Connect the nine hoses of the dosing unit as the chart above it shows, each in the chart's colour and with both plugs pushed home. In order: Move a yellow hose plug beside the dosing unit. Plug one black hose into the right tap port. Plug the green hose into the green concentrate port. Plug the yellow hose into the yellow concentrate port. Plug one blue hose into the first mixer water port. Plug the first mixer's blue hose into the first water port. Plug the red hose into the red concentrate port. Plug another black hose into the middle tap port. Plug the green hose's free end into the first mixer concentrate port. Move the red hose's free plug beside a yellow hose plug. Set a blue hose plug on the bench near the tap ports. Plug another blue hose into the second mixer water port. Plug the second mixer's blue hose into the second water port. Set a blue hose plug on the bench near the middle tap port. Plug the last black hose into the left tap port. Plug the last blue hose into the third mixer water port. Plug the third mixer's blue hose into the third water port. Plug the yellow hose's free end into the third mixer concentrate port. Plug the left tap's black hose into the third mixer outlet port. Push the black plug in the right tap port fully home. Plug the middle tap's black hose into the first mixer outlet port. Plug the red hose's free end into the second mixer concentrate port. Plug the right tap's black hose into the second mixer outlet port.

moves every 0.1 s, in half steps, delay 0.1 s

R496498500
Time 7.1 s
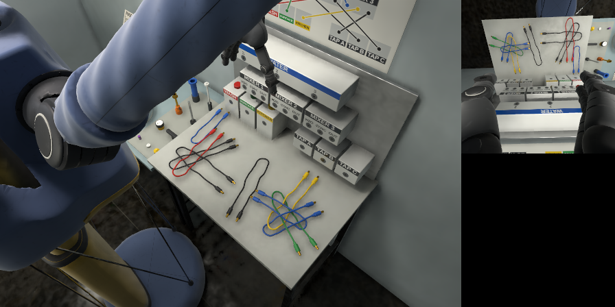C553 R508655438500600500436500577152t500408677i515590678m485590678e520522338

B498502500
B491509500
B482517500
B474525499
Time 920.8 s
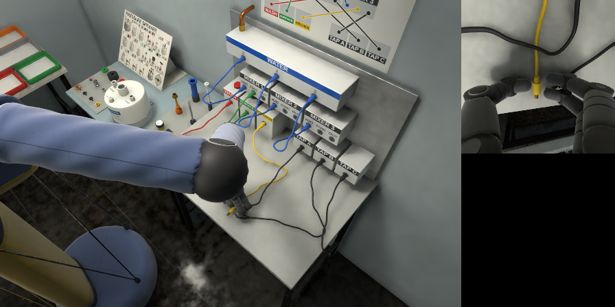C553 R490788399507597478567480429022t500477659i515522660m485521660e487629339

R498506500
R498506500
R498496500
hold
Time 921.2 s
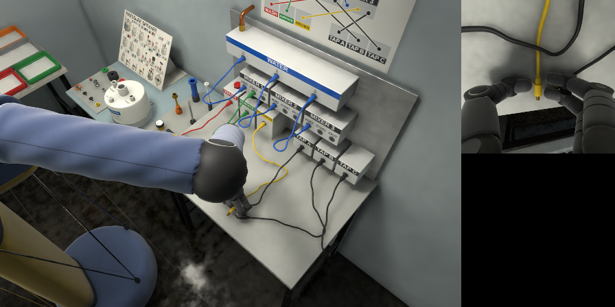C553 R490789399506598479568480429020t500478658i515522660m485521660e487630339

hold
hold
hold
hold
R498496500t500504500i500495500m500495500
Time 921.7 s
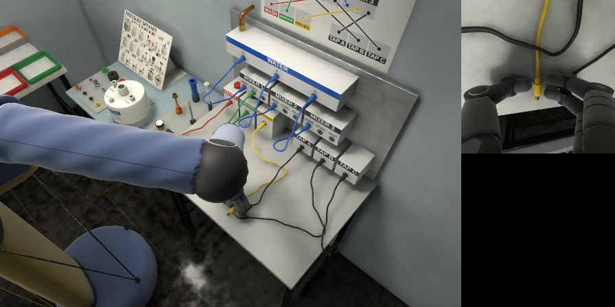C553 R490789399507597478567480429021t500478658i515522660m485521660e487630339

hold
R500498502t500504500i500495500m500495500
Rt500503500i500495500m500495500
R498496500t500503500i500495500m500495500
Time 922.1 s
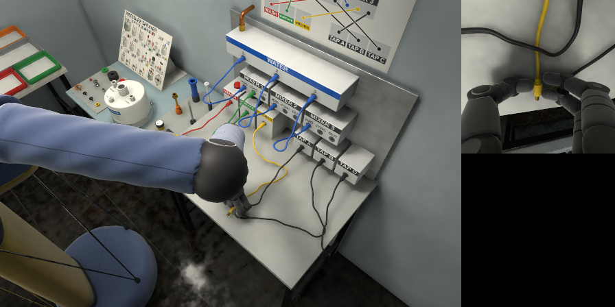C553 R490789399507597478567480429012t500482658i515517660m485516660e487630339

Rt500500501i500495500m500498500
Rt500498500i500495500m500500499
Ri500495500
Ri500495500
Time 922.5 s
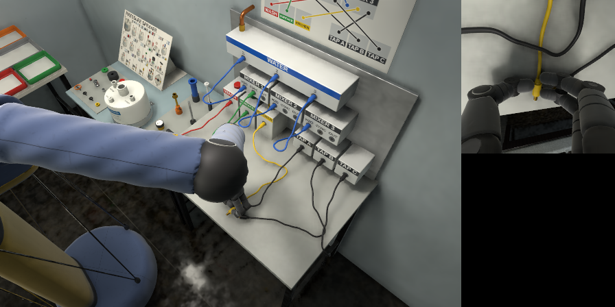C553 R490789399507597478567480429009t500481659i515511660m485514660e487630339

Ri500495500m500501500
Rt500503499i500499499m500499500
Rt500504499m500498500
R494496504
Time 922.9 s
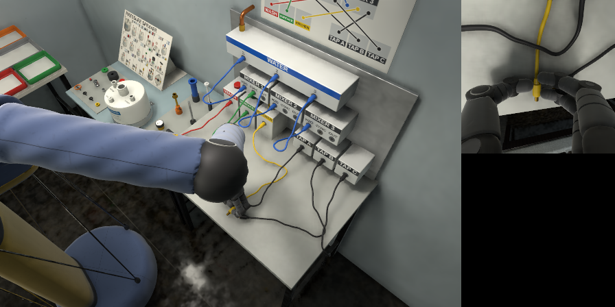C553 R490789399507597478567480429008t500481659i515508660m485515660e487630339

R492494506502500502500t500503499i500499499
R490494508506500506500t500503499m500498499
R490496510508502508500i500498499
R490498510510502510500
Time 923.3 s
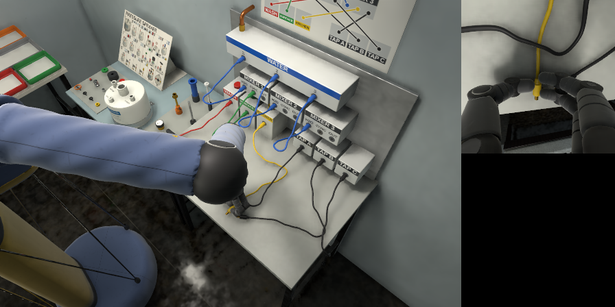C553 R489788401504598481568483428007t500483659i515510660m485514660e486630338

R490498510510502510500m500498499
R490498508510504510500i500497499
R490498508510504510500
R492498506508502508500
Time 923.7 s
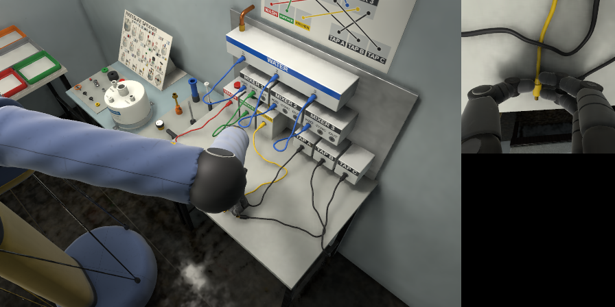C553 R487788403497599488567493426006t500483659i515510660m485514660e486630334

R492498504506502506500
hold
Rt500503499m500497499
hold
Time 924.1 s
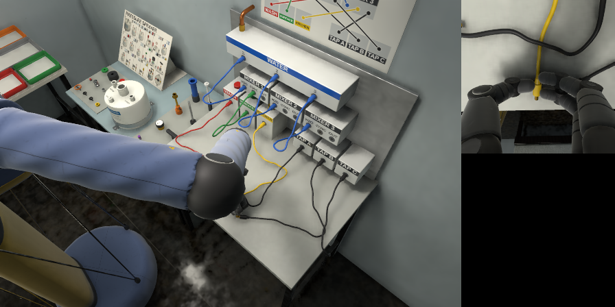C553 R486788404493599491566498425006t500483659i515510660m485514660e485630331

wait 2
Rt500501499i500501499m500500499
Rt500497500i500507500m500504500
Rt500495500i500510500m500506500
Ri500510500m500506500
Ri500506500
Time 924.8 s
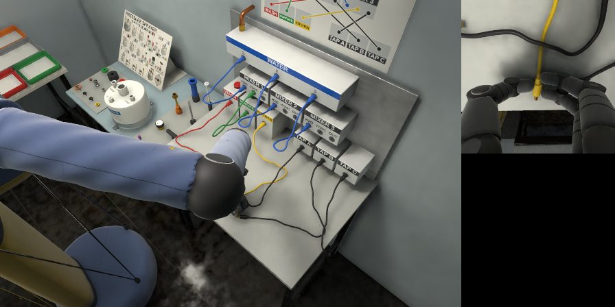C553 R486789404493599491566498425013t500481659i515515660m485517660e485630331

hold
hold
hold
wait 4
R496498500500506500500
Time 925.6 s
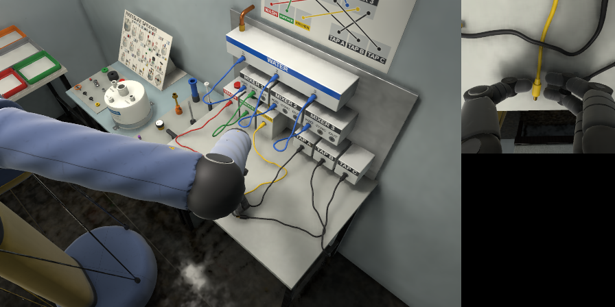C553 R486789404493599491566498425020t500478659i515521660m485520660e485630331

R494498500502512500500
R494500500504514500500
R494502500502510500500
R496504500502506500500
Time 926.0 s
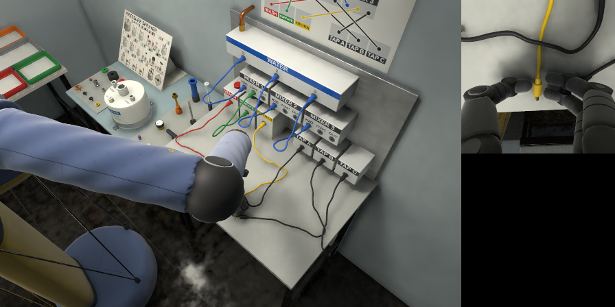C553 R486789404492599493561499421020t500478659i515521660m485520660e484631329

R496506500
R496508498500500500500
R498496500
hold
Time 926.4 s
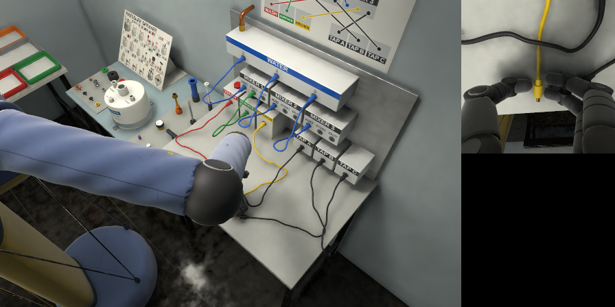C553 R486790404492600494559500419019t500478658i515520659m485520660e484631328

hold
R496498500
Ri500500501
hold
Rt500507500i500496501m500495500
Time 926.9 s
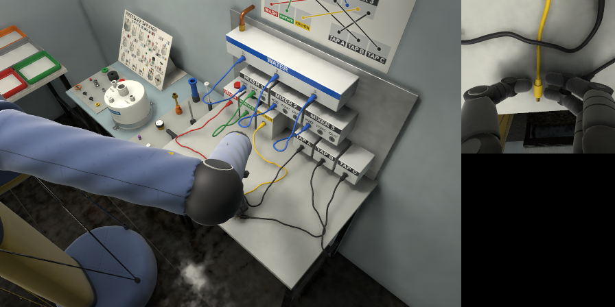C553 R486789404492599494559500419020t500478659i515521660m485520660e484631328

Rt500506500
Ri500495500
Rt500498500i500495500m500499500
Ri500495500m500501500
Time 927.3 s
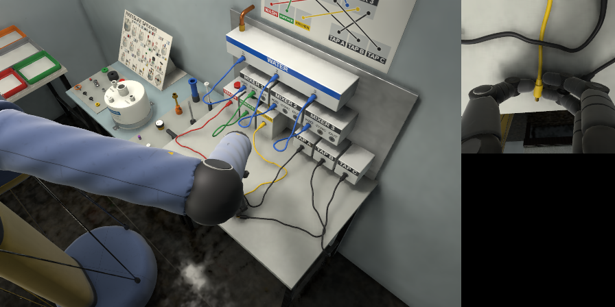C553 R486789404492599494559500419011t500483659i515516660m485517660e484631328

Ri500496501
Ri500496501
Ri500495501
Rt500503499i500500499m500498499
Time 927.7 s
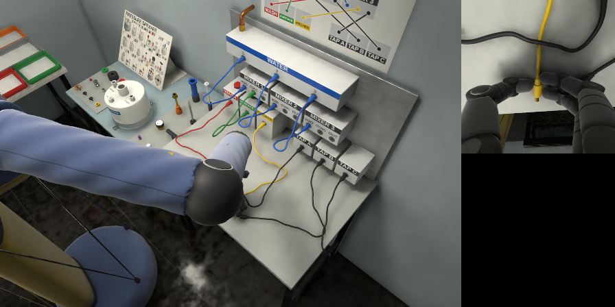C553 R486789404492599494559500419012t500480659i515511660m485518660e484631328

R496498500t500505498i500499499m500496499
hold
hold
R498496500t500504498i500498499m500497499
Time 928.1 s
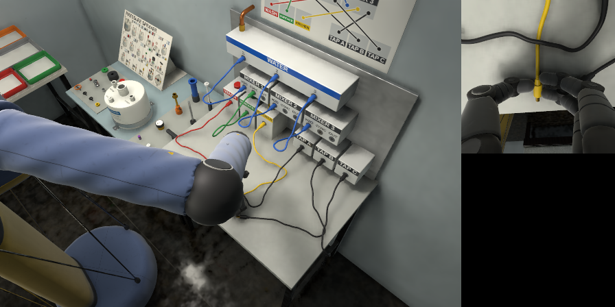C553 R485790404492599494559500419009t500482658i515511660m485516660e484631328

R498494500t500507497i500496498m500495498
R498492500t500508496i500494497m500494497
R498490500t500508496m500493497
R498490502
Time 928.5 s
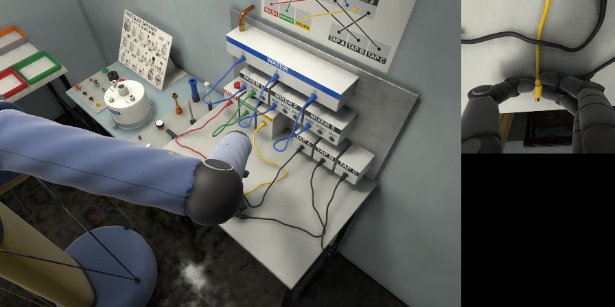C553 R486789404492599494559500419008t500483658i515511660m485516660e484631328

R496488502
R496488500
R498488500
R498490500
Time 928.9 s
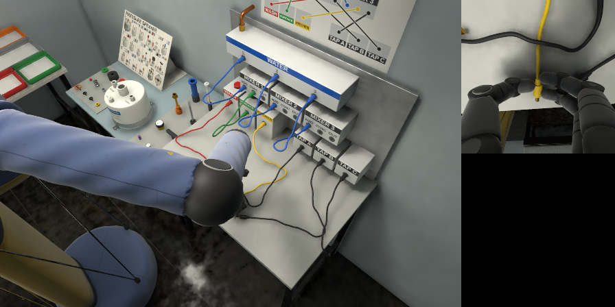C553 R485787404492599494559500419007t500483658i515511660m485516660e484630327

hold
hold
hold
R500494496500498500500
R502490490500496500500
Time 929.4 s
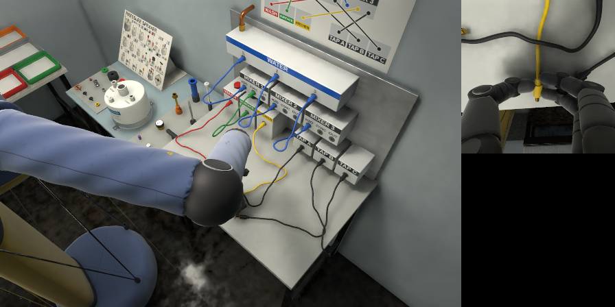C553 R486787404492599494559500419007t500483658i515511660m485516660e484630327

R504484484500492500500
R508480480500490500500
R514476476500488500500
R517478472500486500500
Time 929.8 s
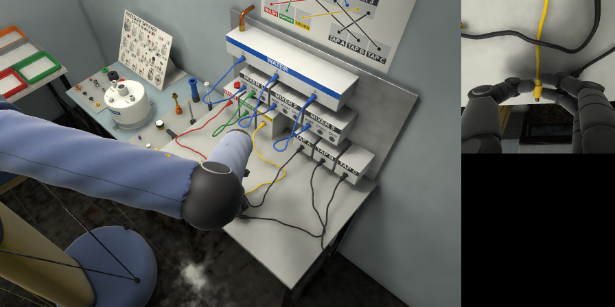C553 R487784401492599494563500422007t500483658i515511660m485516660e483628324

R521480470500484500500
R525482471500484500500
R529486471500484500500
R529488471500484500500
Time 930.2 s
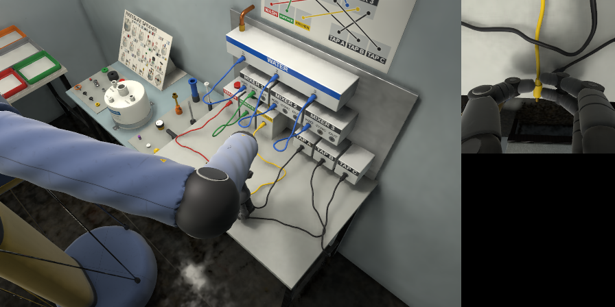C553 R492780395493599493571500430007t500483658i515511660m485516660e482624319

R529490473498484498500
R533490473498486498500
R536490477500488500500e500490496
R536488479500490500500
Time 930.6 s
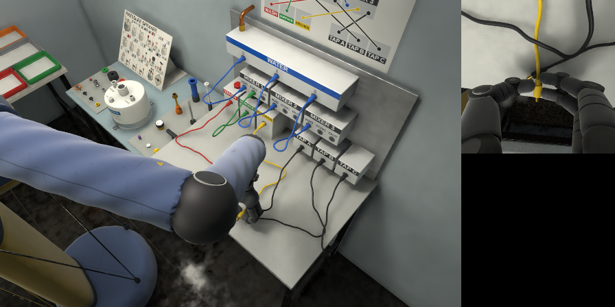C553 R499779389494599492579500439007t500483658i515511660m485516660e482623316

R538486483500492498500
R540486487500494498500
R538486491500496500500
R538486497
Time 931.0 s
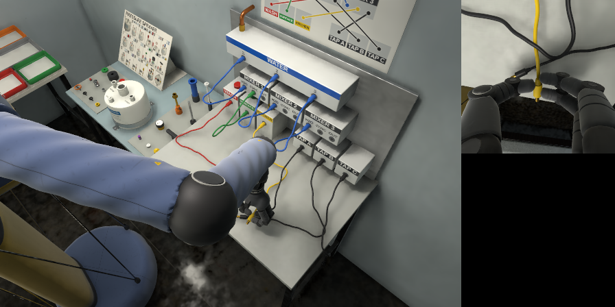C553 R508777385494600492583500444007t500483658i515511660m485516660e481620315

R538486501
R538486501
R538484501500502498500
R538484503
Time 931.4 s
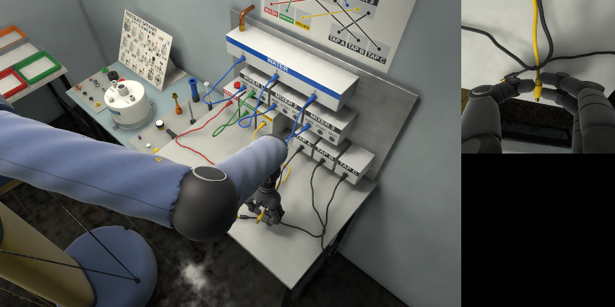C553 R517775385494599492583501444007t500483658i515511660m485516660e482620317

R534484503500502498500
R528486503
R520490504498502500500
R512492502
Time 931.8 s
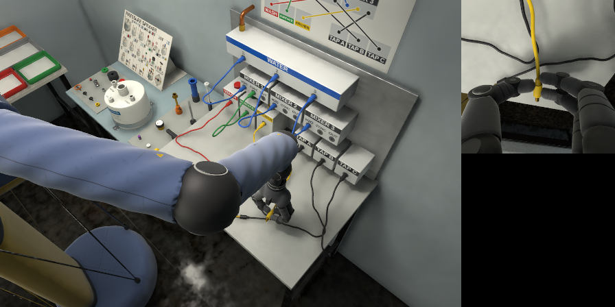C553 R525772385494600492582500443007t500484658i515511660m485516660e483619319

R506494502500502498500
R500496500
hold
R496496500500500500500
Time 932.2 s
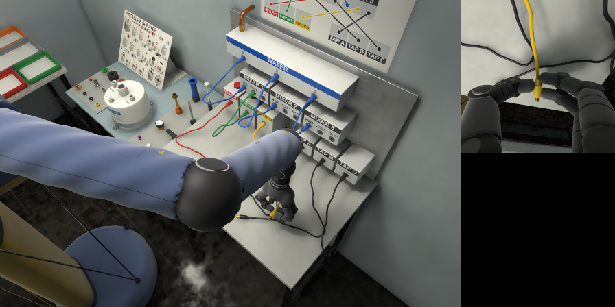C553 R527772386495600492582500442007t500484658i515511660m485515660e483619320

hold
hold
hold
hold
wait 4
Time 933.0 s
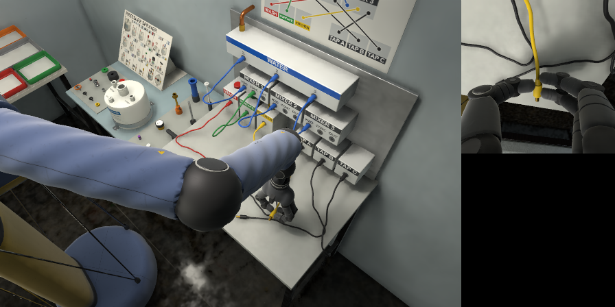C553 R527772386494600492582500442007t500484658i515511660m485515660e483619320

hold
hold
hold
hold
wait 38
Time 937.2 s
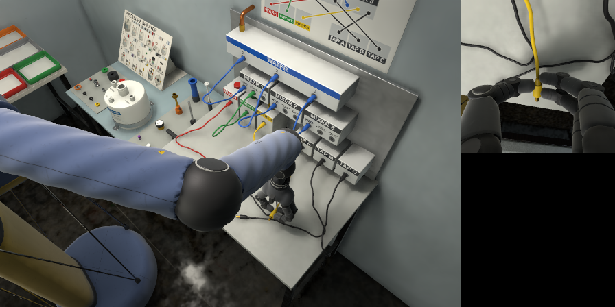C553 R527772386494600492582500442007t500484658i515511660m485515660e483619320

hold
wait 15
R498494500500504500500
R498492500500508500500
R498488502500514500500
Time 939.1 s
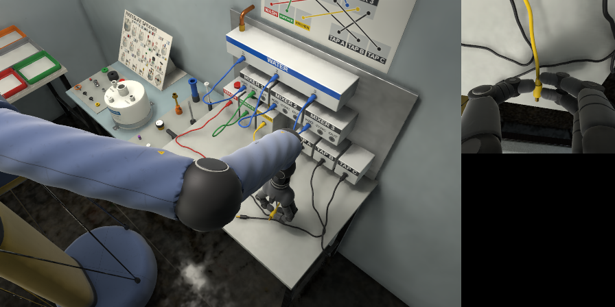C553 R527771386494600492581500441007t500484658i515511660m485515660e483619320

R498486506500518500500e502498508
R500482508500522500500
R502478508500526500500
R502478506500528500500
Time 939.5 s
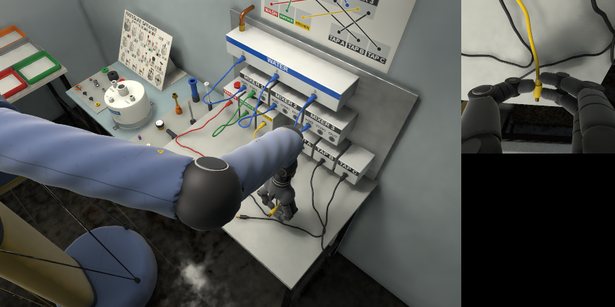C553 R527769387493600493571500430007t500484658i515511660m485515660e483618320

R500480508500528500500
R500480510500530500500
R500480512500528500500
R502478510500528500500
